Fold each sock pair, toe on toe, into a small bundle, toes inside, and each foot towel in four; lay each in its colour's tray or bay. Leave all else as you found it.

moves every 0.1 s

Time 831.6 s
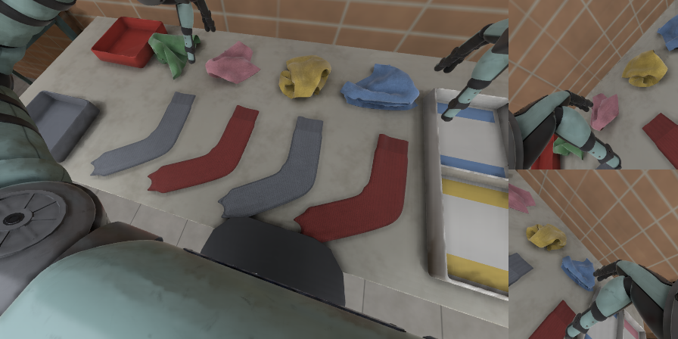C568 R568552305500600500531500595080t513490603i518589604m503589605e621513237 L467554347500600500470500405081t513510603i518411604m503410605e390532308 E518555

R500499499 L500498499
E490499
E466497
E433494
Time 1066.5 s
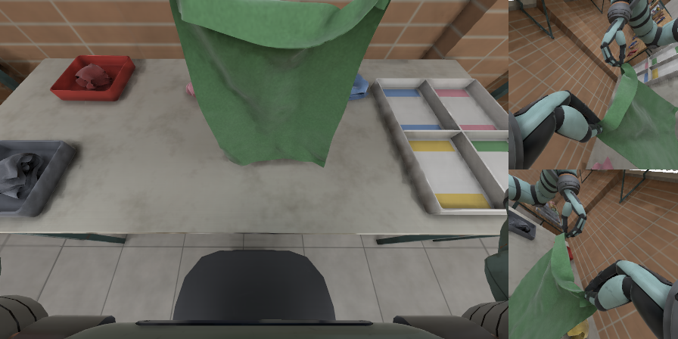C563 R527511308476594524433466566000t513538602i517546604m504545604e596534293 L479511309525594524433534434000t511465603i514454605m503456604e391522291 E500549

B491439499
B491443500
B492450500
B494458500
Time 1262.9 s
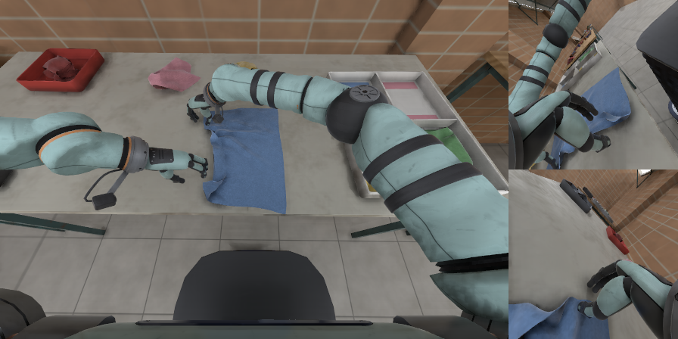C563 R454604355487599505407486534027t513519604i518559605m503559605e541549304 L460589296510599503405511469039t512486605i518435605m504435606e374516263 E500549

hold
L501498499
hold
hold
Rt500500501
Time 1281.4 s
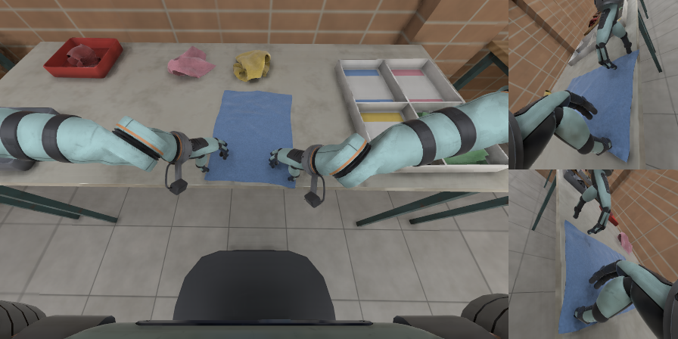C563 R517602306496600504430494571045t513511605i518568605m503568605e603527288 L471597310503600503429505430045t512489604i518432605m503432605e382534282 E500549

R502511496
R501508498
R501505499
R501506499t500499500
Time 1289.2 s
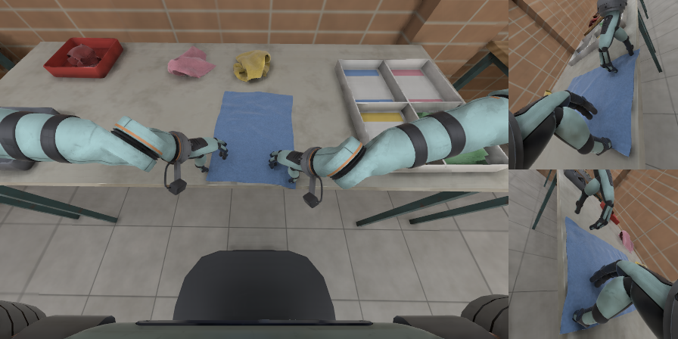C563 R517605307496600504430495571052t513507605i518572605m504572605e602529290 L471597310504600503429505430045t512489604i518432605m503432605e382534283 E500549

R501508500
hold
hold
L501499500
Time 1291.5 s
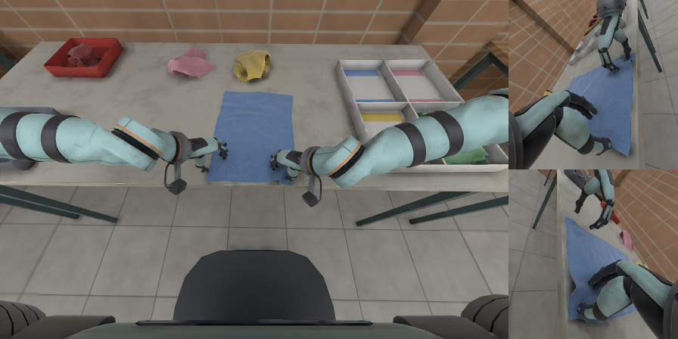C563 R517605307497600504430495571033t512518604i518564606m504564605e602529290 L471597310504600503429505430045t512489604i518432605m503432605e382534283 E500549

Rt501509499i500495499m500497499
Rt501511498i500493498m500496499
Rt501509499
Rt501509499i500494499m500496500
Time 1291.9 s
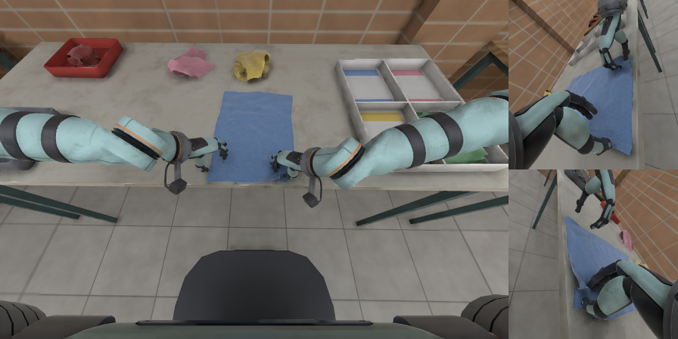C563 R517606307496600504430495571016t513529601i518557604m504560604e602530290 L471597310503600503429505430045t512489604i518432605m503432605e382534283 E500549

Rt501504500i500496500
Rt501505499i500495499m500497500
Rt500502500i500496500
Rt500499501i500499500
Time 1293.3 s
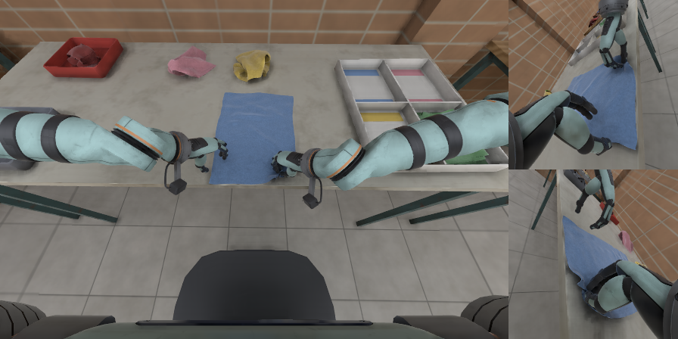C563 R517606307495600505430494571001t514538600i517551603m504552603e603530290 L471597310504600503429505430045t512489604i518432605m503432605e382534283 E500549

R501503499t501511495i500490497m500496499
Rm500497499
R501502498
Rt502511495i500490497m500497499
Rm500497499
R501502498i499489497
Rt501512495m500497500
hold
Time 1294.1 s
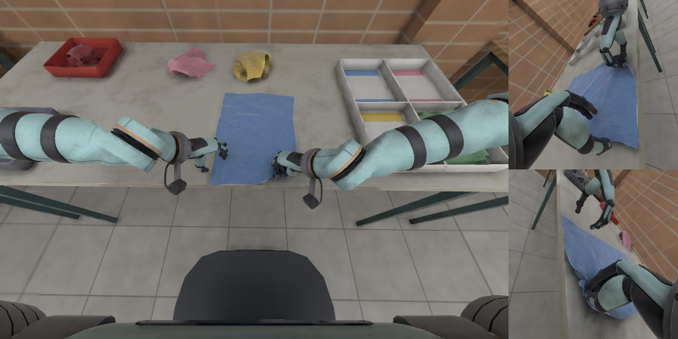C563 R517605306495600504430494571000t513540600i518550604m503548602e603530289 L471597310503600503429505430045t512489604i518432605m503432605e382534282 E500549

R501500499i500488496m500497500
R500496500t502511495m500496499
R498492501t502512494i500487495
R497489501m501497499
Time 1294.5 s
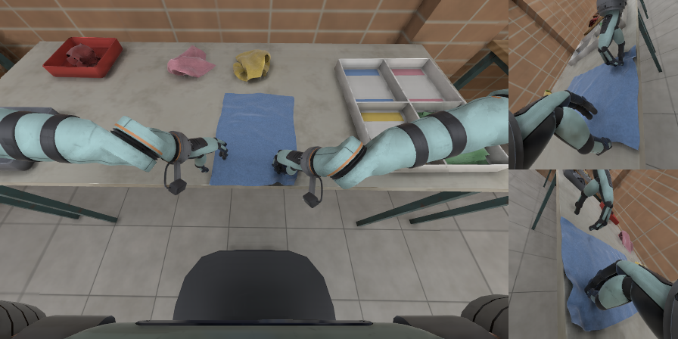C563 R517604306496600504430494571000t513544599i518545603m503546603e602529289 L471597310503600503429505430045t512489604i518432605m503432605e382534282 E500549

R496487500t502509496m501497499
R497488500
R498492500t500491505i499502502m500500502
Rt500492505m500499502
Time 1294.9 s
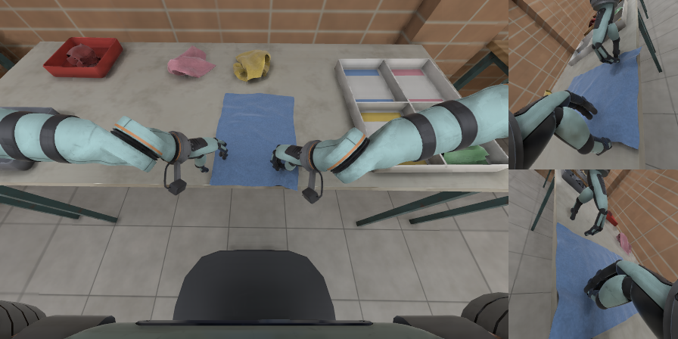C563 R516600307496600504430494571000t512544600i519546604m504546604e601525289 L471596310503600503429505430045t512489604i518432605m503432605e382534282 E500549

R500498499i499499502m500498502
Ri499496501m500496501
Ri499494500
R500499500t501506498i499493497m500496498 L500499500
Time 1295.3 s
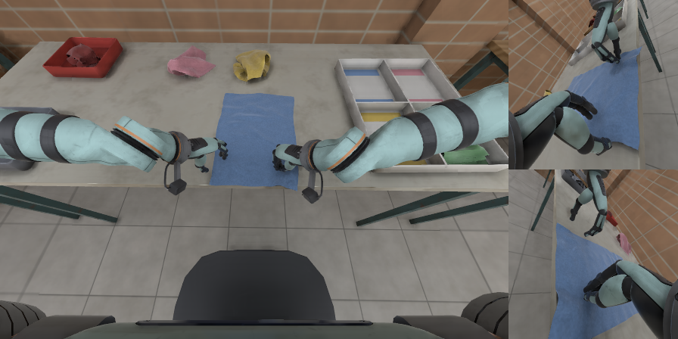C563 R516599307496600504430494571000t512537604i518545606m504543606e601525289 L471597310503600503429505430045t512489604i518432605m503432605e382534282 E500549

R500499502t502516494i499488494m500494496 L500499502 B498500500
R500499504t503523489i499485492m500492495 L500499504 B495500500
R501499505t504522489i498484492 L500498505 B492500500
R501498507 L501498507 B490500500
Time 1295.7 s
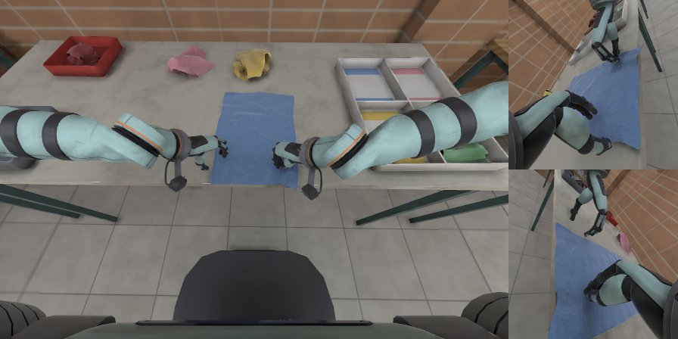C563 R516599309496600504430494571000t510542603i517543605m502542605e601525289 L471597312503600503429505430045t512489604i518432605m503432605e382534282 E500549

R500498510i499485493e495495502 L501498510 B489500500
R500499512t504516492i498489495m502494497 L500499512 B487500500
R500499514t504514493 L500500513 B486500500
R500499513 L500499513 B485500500
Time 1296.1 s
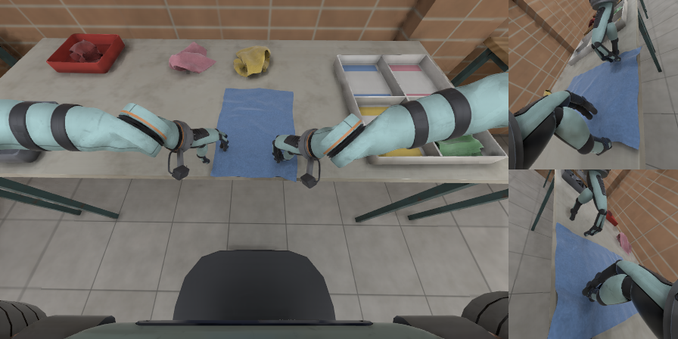C563 R516599315496600504430494571000t512544602i519540604m503542605e600523289 L471597317503600503429505430045t512489604i518432605m503432605e383534283 E500549

R500499513t503515492 L500498513 B485500499
R500498512 L500498513 B486500499
R500498512t503515492 L501499512 B487500500
R500499511 L501499511 B488500500
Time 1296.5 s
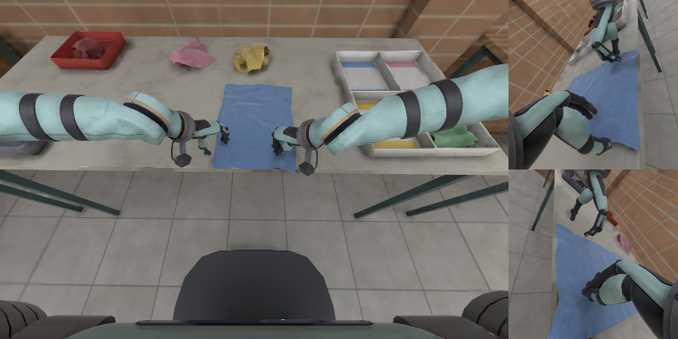C563 R516599321496600504430495571000t512544602i520540604m503542605e599522290 L471597324503600503429504430045t512489604i518432605m503432605e385534285 E500549

R500499509m501493496 L500499509 B490500500
R500499507 L500498506 B493500500
R500499504 L500498504e503497502 B495500500
R500499502t503516492i497490495 L500499503
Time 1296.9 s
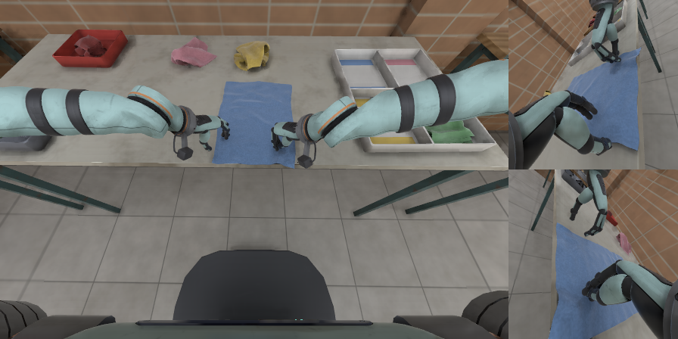C563 R516600325496600504430494571000t512544602i520540604m503542605e598522291 L471597327504600503429505430045t512489604i518432605m503432605e386534286 E500549

hold
hold
Rt505515493i501490495m501493497
hold
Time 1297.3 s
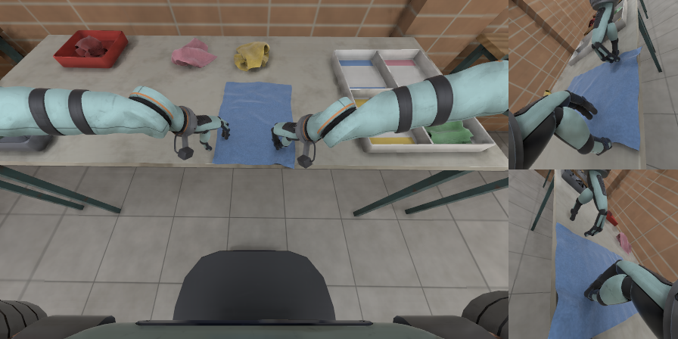C563 R516600325496600504430494571000t509543602i515540604m503543605e598522291 L471597328503600503429505430045t512489604i518432605m503432605e386534286 E500549

hold
Rt506515493
R503498497501500501500t505512494i501492496m501494497 L499499497501500499500t500501500i500499500m500499500
R507498493503499504500t504502498i501498498m501499498 L497501493503501496500
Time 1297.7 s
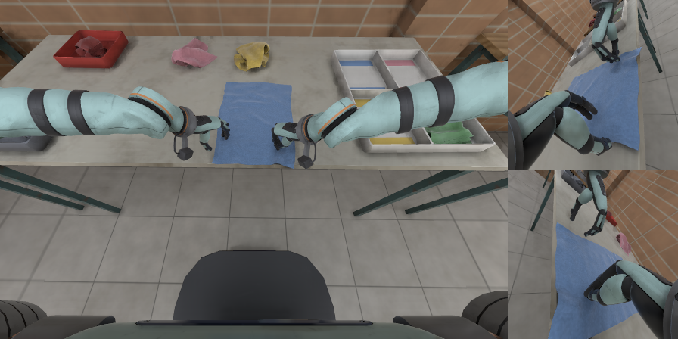C563 R516600324495600505430494571000t509543602i515540604m503543605e599523290 L471597327504600504429506430045t512489604i518432605m503432605e386534286 E500549

R510497488505498505500t504492501i502504500m500503499 L495501489505501495500t500502500i500498500m500498500
R512498486506499505500t503483502i502513501m500508500 L495500486506501495500m500499500
R512498486506499506500t503487503i501508502m500505501 L495500486506501494500m500498500
R511498487505498506500t502483503i500512502m500509501 L496501487505501494500i500499500m500499500
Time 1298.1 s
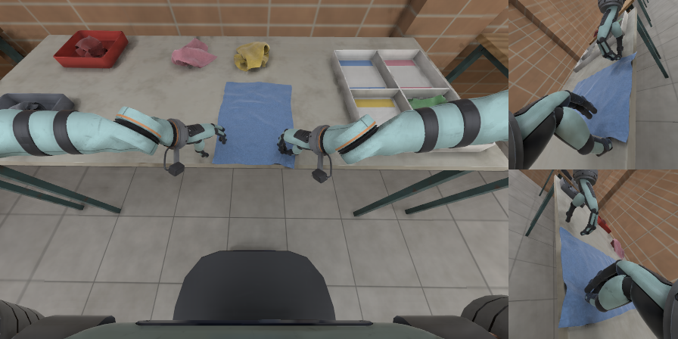C563 R521599320487598513430482569002t512533603i518548604m503549605e609528283 L469598323513598512429518432048t512491604i518430605m503430605e379538279 E500549

R511498488505498505500t501492501i500505501m501505500 L496501488505501494500t501502500i500499500m500499500
R511499487505499505500t500490500i500509500m501509500 L495501488505501494500i500499500m500499500
R511499486505499506500t500496500i500503500m500504500 L495502488505501494500i500498500
R511498486505498506500t500492500i500507500m500507500 L495502488506502494500t500501500m500499500
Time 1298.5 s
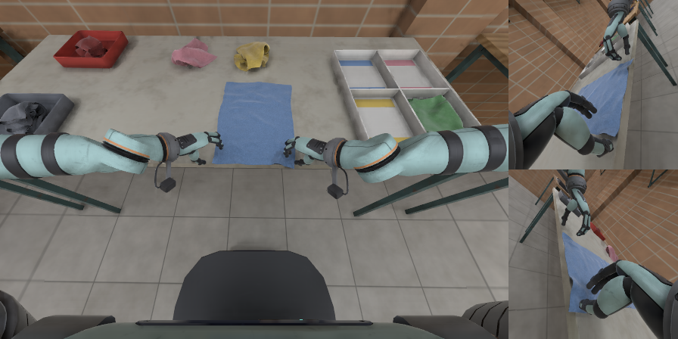C563 R525599314479596520430470565021t512523604i518556605m504557605e617533274 L467599318522596519430529435051t513493604i518429605m503429605e374542272 E500549

R509498489504498504500t500489500i500511500m500510500 L496500490504501496500i500499500
R504498495t500485500i500515500m500515500
L500500499501500500500
L500500500
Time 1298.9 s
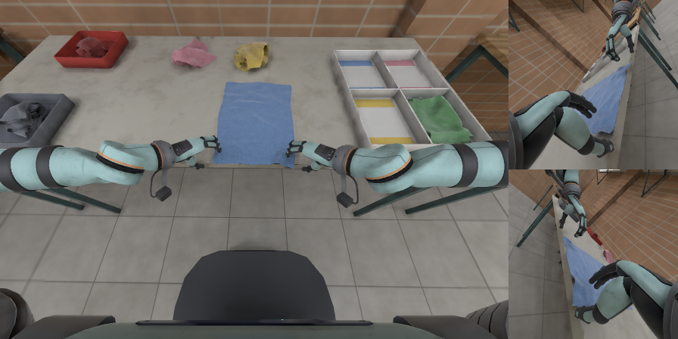C563 R527598312475594523430466563048t512510604i518570605m503570605e620535270 L466599316526594523430534437052t513493604i518428605m503428605e372544269 E500549

Rm500502500
hold
hold
L500498498
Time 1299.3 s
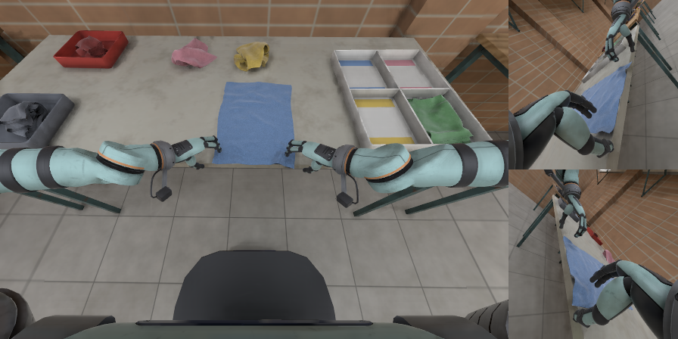C563 R527598312475594523430466563052t512507604i518572605m503572605e620535270 L466599316526594523430534437052t513493604i518428605m503428605e372544269 E500549

R500499499 L500498499
hold
hold
hold
R500503499 L500502499
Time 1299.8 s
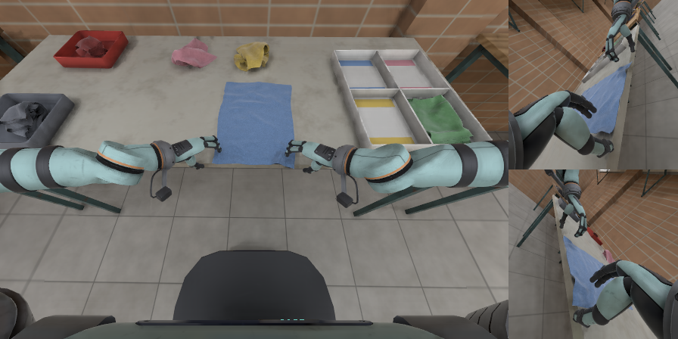C563 R527599312475594523430466563052t512507604i518572605m503572605e620535270 L466599316526594523430534437052t513493604i518428605m503428605e372544269 E500549

R499507499 L500506499
R500509499 L500508500
R500509500 L499509500
R500509500 L499509499
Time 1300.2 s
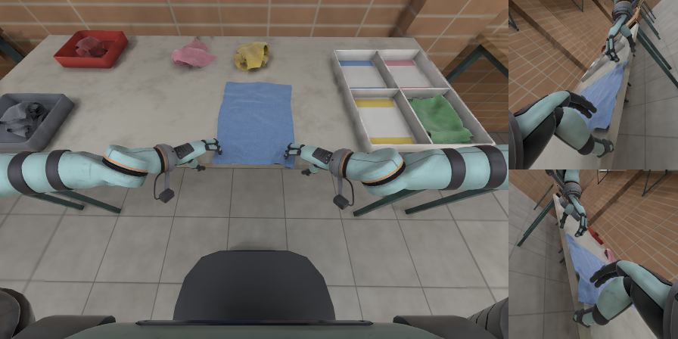C563 R527603312475594523430466563052t512507604i518572605m503572605e620539271 L466603316526594523430534437052t513493604i518428605m503428605e372547269 E500549

R500508499 L499509498
R501508499 L499509499
R501508499 L500508499
R500505499 L501504497
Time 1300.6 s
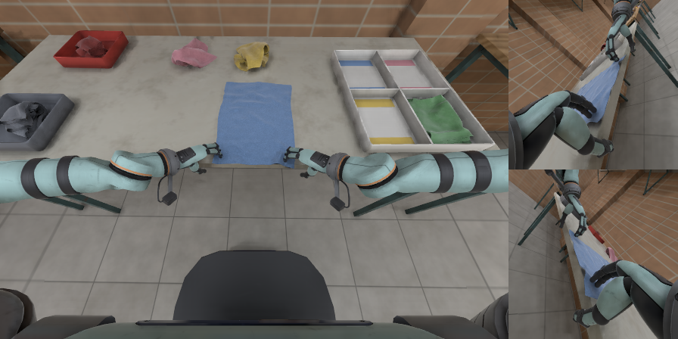C563 R527607312475594523430466563052t512507604i518572605m503572605e620542271 L466608316526594523430534437052t513493604i518428605m503428605e372551268 E500549

R500501498 L501500495
L500499494
R500498498 L499499494
R499498497 L500498495
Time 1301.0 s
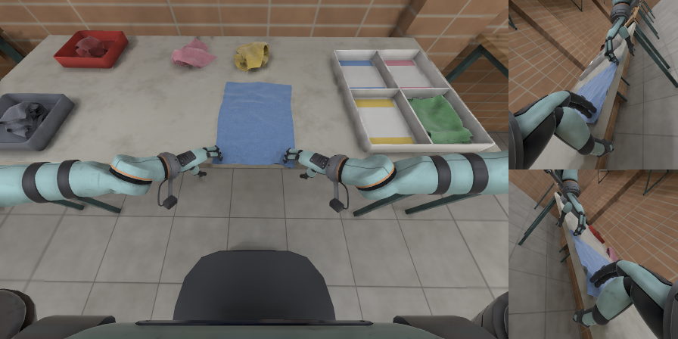C563 R527608312475594523430466563052t512507604i518572605m503572605e620543271 L466608314526594523430534437052t513493604i518428605m503428605e372551267 E500549

L500498495
R500499498 L500499494
R500498497 L499499494
R500498498
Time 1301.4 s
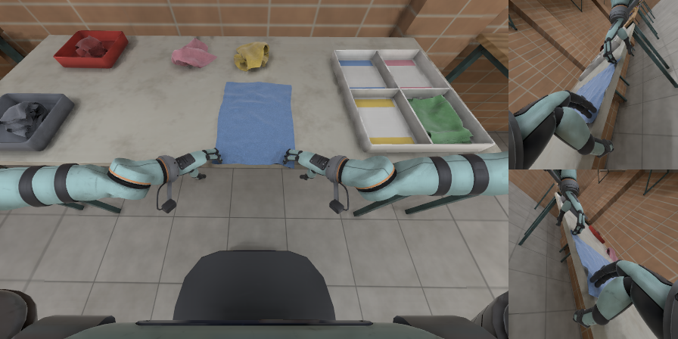C563 R527608311475594523430466563052t512507604i518572605m503572605e620543271 L466608312525594523430534437052t513493604i518428605m503428605e371552266 E500549

L500499498
hold
hold
R500498500 L500497503
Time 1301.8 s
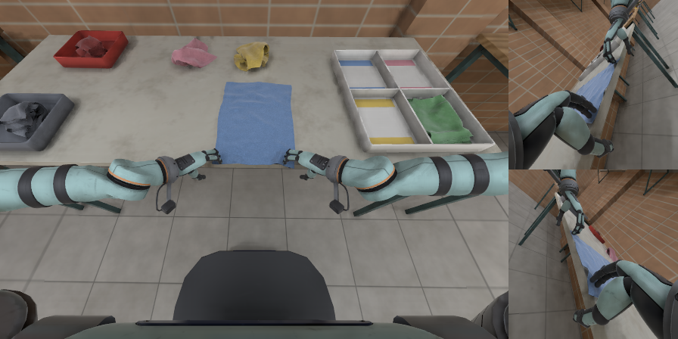C563 R527607311475594523430466563052t512507604i518572605m503572605e620543271 L466608312526594523430534437052t513493604i518428605m503428605e371552266 E500549

R500498501 L500496508
R501499502 L500496510
R501499503 L500497510
R501500502e499499502 L500499506
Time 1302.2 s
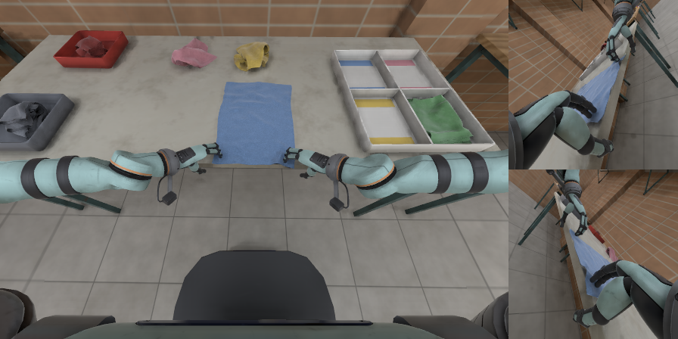C563 R528608312475594523430466563052t512507604i518572605m503572605e620543271 L466607316526594523430534437052t513493604i518428605m503428605e372550268 E500549

R501502499e498501502 L500502501
R500502498e500502501 L500503499
R500502499e499503501 L500502498
R500502499e499503501 L500501496
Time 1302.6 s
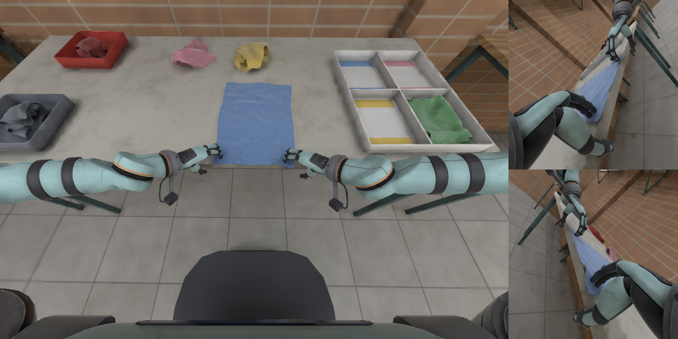C562 R528609313475594524430465563053t512507604i518572605m503573605e620543271 L466609317526594523430534437053t513493604i518428605m503428605e372552268 E500549

R500502498e499502502 L500501495
R500501497e499502501 L500500494e500498501
R500501496499500500500e499501501 L500500493m501501500
R499501496i501498500m501497500 L500499493m501502500
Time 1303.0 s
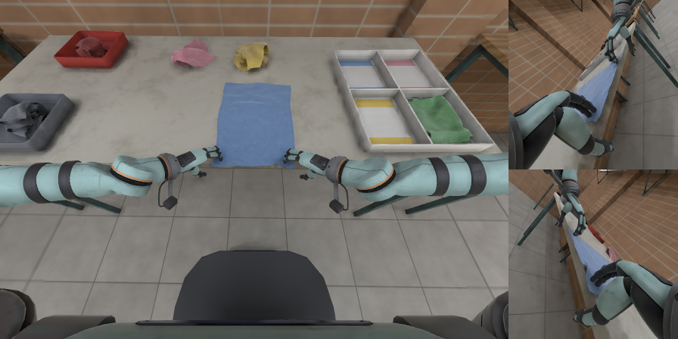C563 R528609311474594524431465563054t512507604i517574605m503574605e620543271 L466609314526594523430535437054t513493604i518427605m503426605e372551268 E500549

R499501496 L499499494
R500501497i501497500m501496500 L499499495i500502500m500503500
R500501497 L499499495
Ri500497501m500495501 L499499496
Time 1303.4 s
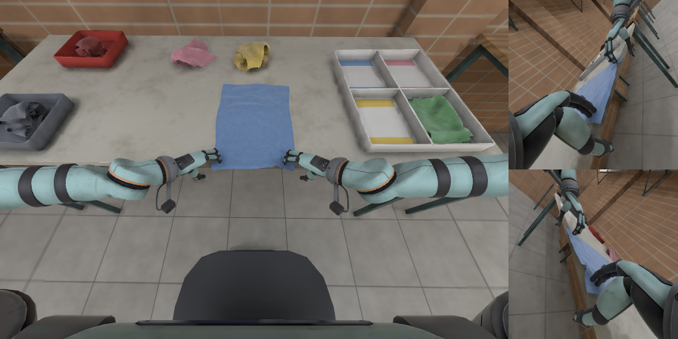C563 R528608311474594524431465563054t512507604i518573605m504574605e620543270 L465609312526594523430535437053t513493604i518428605m504427605e371551267 E500549

hold
hold
R500502499i500497500m500495500
R500502499500500500500t500503501i500498500m500498500 Lt500497500i500503500m500504500
R500502499501500501500i500497500m500499500 L501500500501500498500t500496500m500501500
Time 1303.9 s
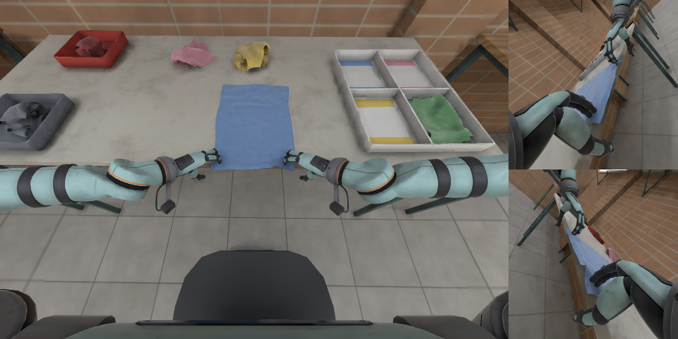C563 R527608311474593524431464562053t512507604i518572606m503573606e620544270 L465609312526594523430535437052t513493604i518429605m503428605e371551266 E500549

R499501499502500503500t500505501i500499500m500498500 L502500501503500496500t500491500i500506500m500503500
R498500500503500504500t501510499i500495500m500496499 L502499501504500496500t500496500i500504500m500504500
R498500501504500504500t500503500i500496500m500495500 L502499500504500496500t500497500m500501500
R498499501504500504500t500503500i500496500m500495500 L502499500504500495500t500492499i500507500m500503500
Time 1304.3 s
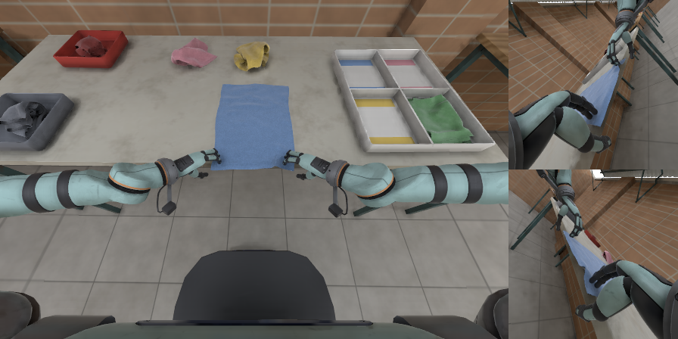C563 R527609311469590529433457561042t513515604i518569606m503570605e621548268 L466609312531591528432542439042t513487604i518433605m503431605e370555263 E500549

R498499501503500504500t500503500i500496500m500495500 L502499501504500495500t500496500i500505500m500504500
R498498501502500503500i500495500m500495500 L502498501t500497500i500505500m500505500
R498497501t500504500i500495500m500495500 L502498501t500498500i500505500m500505500
Rt500504500i500494500m500495500 L502497500t500497500i500505500m500505500
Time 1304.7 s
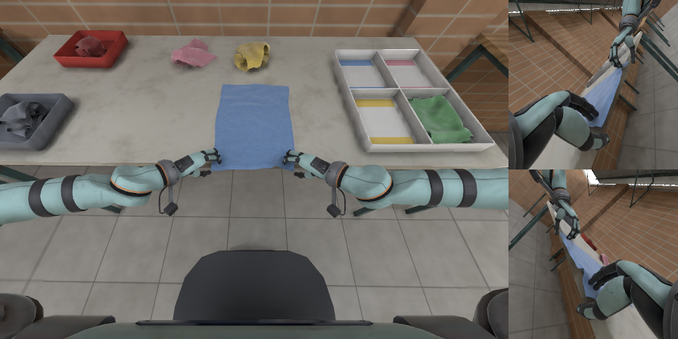C563 R526608312465588532435453559034t513517605i518564606m503564605e622551267 L467608313535588531434547441032t513482604i518439605m504436605e370558262 E500549

R499498500t500504500i500494500m500495500 Li500505500m500504500
R499497500t500504500i500494500m500495500 L501497500t500497500i500505500m500504500
R499497500t500504500i500493500m500495500 L502497500t500497500i500505500m500504500
R499497500t500504500i500493500m500495500 L502498500t500497500i500505500m500504500
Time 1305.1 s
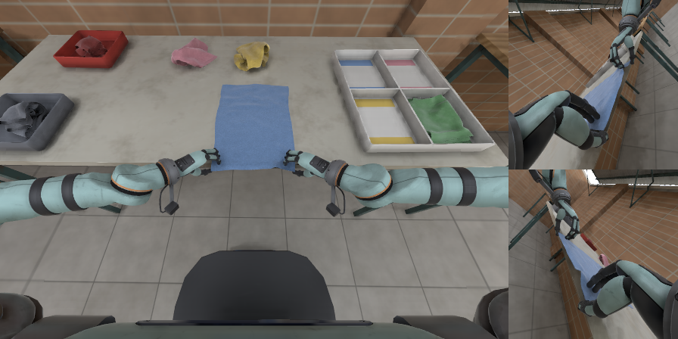C563 R525607312465588532435453559023t513522605i518557606m503559605e621550267 L468608314535588531434547441023t513479604i518445605m504441605e371558263 E500549

R498497500t500504500i500493500m500495500 L502497501t500497500i500505500m500504500
R498496500500500499500t500504500m500495500 L502496501500500501500t500497500m500504500
R498496501499500498500t500505500i500495500m500495500 L501496501499500502500t499497500i500505500m500504500
R498495501498500497500t499505500m500495500 L501495500498500502500t499497500m500504500
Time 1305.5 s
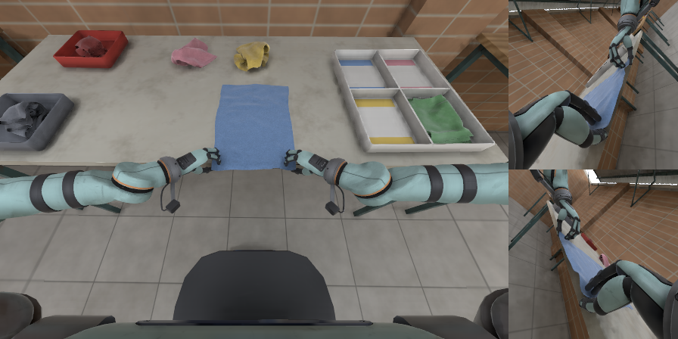C563 R524606313466589531434454560012t513526605i518550606m503553605e621549269 L468607314534589530434545440015t513476604i518450606m504446605e371557264 E500549

R498494500498500497500t499505500i500495500m500494500 L501495500498500502500t500496500i500505500m500504500
R498495500498500498500t500505500i500493500m500494500 L502495500498500502500t500496500i500506500m500504500
R498496500498500498500t500506500i500493499m500494500 L502496499498500502500t500496500i500506499m500504500
R499497500t500506499i500492498m500494499 L501497499t500496500i500507499m500505500
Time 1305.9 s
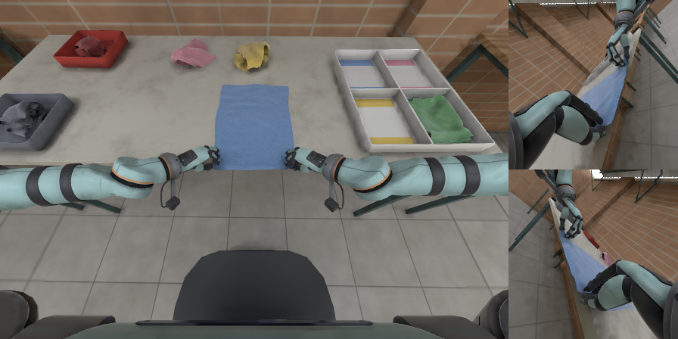C563 R524605313469591528433458561002t513531605i518545606m503547606e619546272 L469605315531591528433542439007t513472604i518455606m504450605e372554267 E500549

R500497500t500506500m500494500 L500497499t500496500i500506498m500505500
R500494501t500507499m500494499 L501493500t500496500i500504499m500505500
R499489503t500505499i499498499m500498499 L503489502t500495500m500505500
R499488503t501513496i498492497m500496498 L502487503t500494500m500505500
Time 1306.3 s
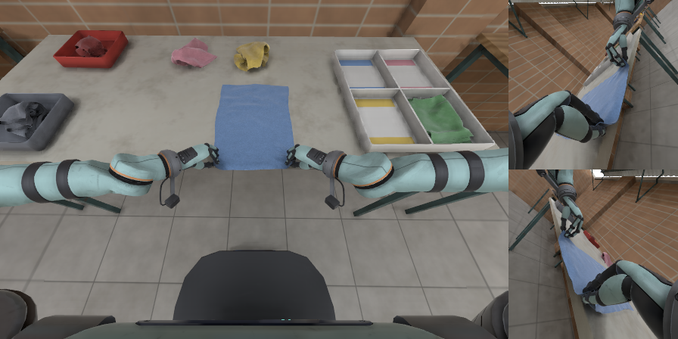C563 R523603314470591528432459561000t512533606i519543606m503542606e619543272 L470603315531591527432541439000t513470605i518458605m504456606e372552268 E500549

R499489503t502520492i498487494m501494496 L501488503t500492500m500506500
R499492502t503523490i498484493m501492496 L501492501t500492497i499505498m500503498
Lt502483494i498511495m500506497
Lt503476490i497515493m501508495
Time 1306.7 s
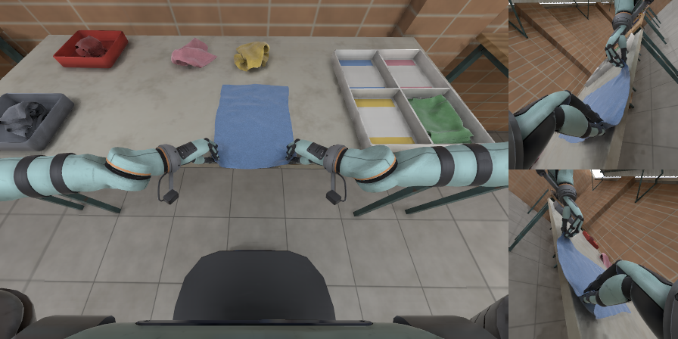C563 R523600315470591528432459561000t511535605i517542605m503542606e619541272 L470600316531591527432541439000t512469606i518459605m503458606e373550269 E500549

Lt503475490i498515493
Lm501508496
hold
L500499500
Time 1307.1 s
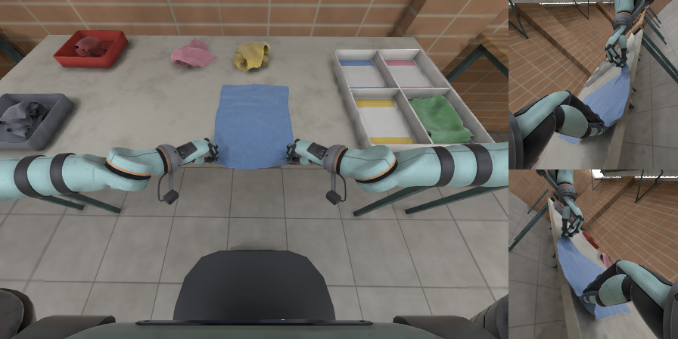C563 R523600315470591528432459561000t512535605i517542605m503542606e619541272 L470600316531591527432541439000t511467605i518460605m504459606e372550269 E500549

hold
hold
hold
R500489505497502499500 L500489505498499502500
R501479512495504498500 L500480510495497503500
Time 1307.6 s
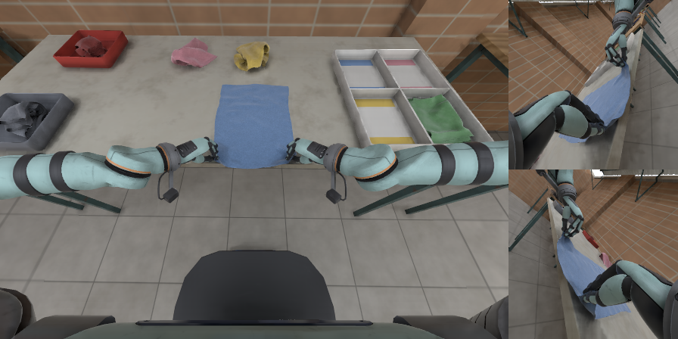C563 R523599316470592527432460562000t512535605i517541605m503542606e618539273 L470599317530591527432540439000t511467605i518460605m504459606e373548270 E500549

R500476514495504497500e491469509 L501477512494496503500
R499476513494503497500 L502478511494496503500
R499476512494503497500 L501478511494496503500
R500476512495504497500 L500477512494496502500
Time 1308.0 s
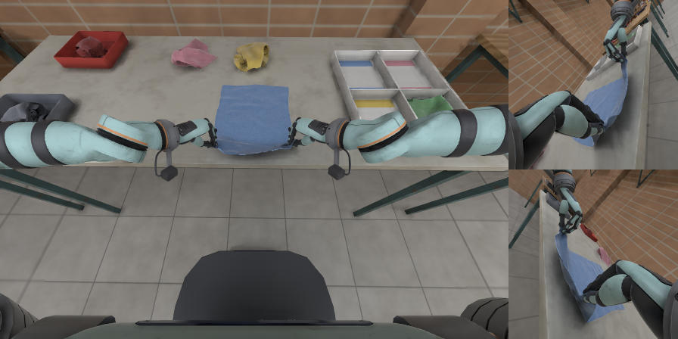C563 R523589323476595519435469569000t512535605i517542605m503542606e614526276 L470589323524595519435530431000t511467605i518460605m504459606e376538275 E500549

R500477516494505498500 L500477515494495501500
R500478520493506499500 L501477519494494501500e512479512
R500478522493507499500 L502477522494494501500e513481513
R501478523494507499500 L503477522493493501500
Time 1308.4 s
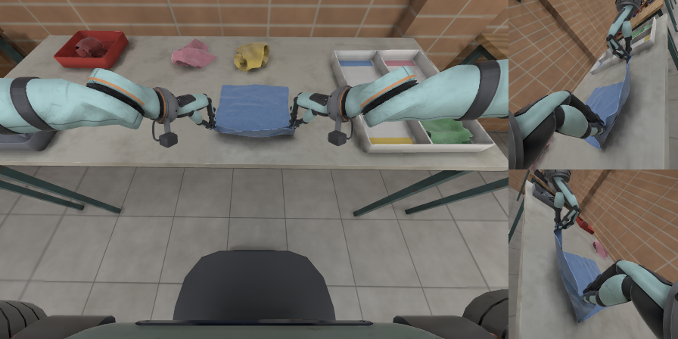C563 R524580330479597512440477577000t512535605i517542605m503542606e609515278 L470581330521597512440523424000t511467605i518460605m504459606e380529280 E500549

R501478523494507499500 L502477521493493501500
R501479523493507499500 L501478521494493500500
R502483523493507500500 L499484524494493499500
R501489524494507501500 L499490526494493499500
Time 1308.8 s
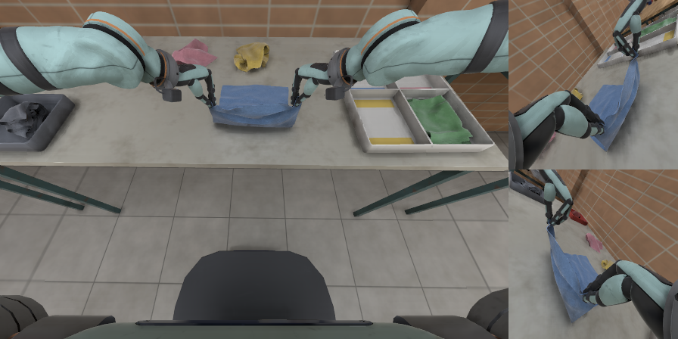C562 R524571342481598503449487585000t512535605i517542605m503542606e603507281 L471572341520598503449513415000t511467605i518460605m504459606e386524284 E500549

R501491526495508502500 L499492526495493498500
R501491526495508502500 L499493525495493498500
R501491526494507502500 L499493525495493498500
R501493524495506502500e485502512 L500493523495493498500
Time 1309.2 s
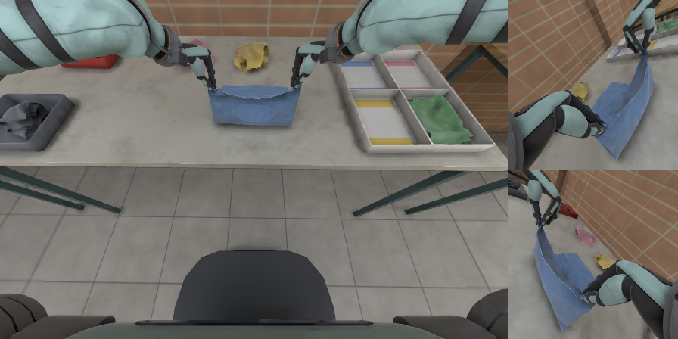C563 R525568354478597496459495591000t512535605i517542605m503542606e597507285 L471569353523597496459506409000t511467605i518460605m504459606e392524289 E500549

R501496514498504501500e490500507 L500494513497495499500
R500497503500502500500e496502504 L500497503
Re498501502
L500498498
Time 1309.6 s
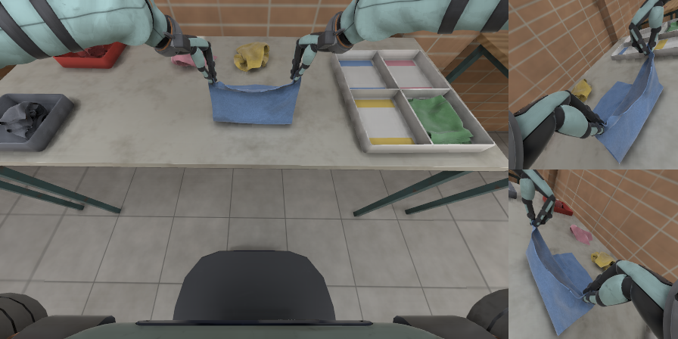C563 R525567357476597495463496593000t512535605i517542605m503541606e595507287 L471568356524597494462503407000t512467605i518460605m504459606e394523291 E500549

hold
hold
hold
hold
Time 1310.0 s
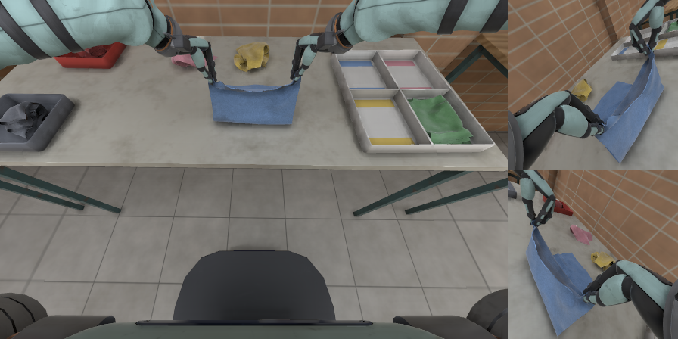C563 R525567357476597495463496593000t512535605i517542605m503541606e595507287 L471568357524597494463503407000t512467605i518460605m504459606e394523291 E500549

R500498497 L500498497 B501500500
R500498495 L499498495 B503500500
R500499494 L499499494 B505499500
R499500494 L500499494 B506499500
